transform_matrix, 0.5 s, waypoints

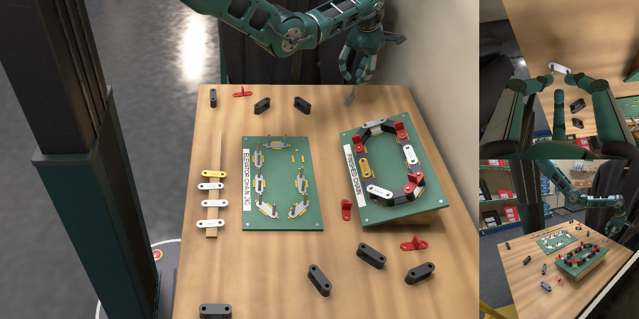R 559 315 80, -5 -6 -100, -64 -77 8, 22, tips 0 -19 152, 17 10 152, -17 10 153. Base. Camera 177 -681 752, 4 71 -70, 100 -5 1
matrix: 0.769 -0.637 -0.053 0.559 -0.639 -0.767 -0.061 0.315 -0.001 0.081 -0.997 0.080; gripper: 0.022; thumb: 0.000 -0.019 0.152; index: 0.017 0.010 0.152; middle: -0.017 0.010 0.153
base: 0.000 0.000 0.000

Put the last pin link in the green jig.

matrix: 0.770 -0.637 -0.044 0.567 -0.639 -0.768 -0.055 0.327 0.001 0.071 -0.997 0.043; thumb: 0.000 -0.020 0.152
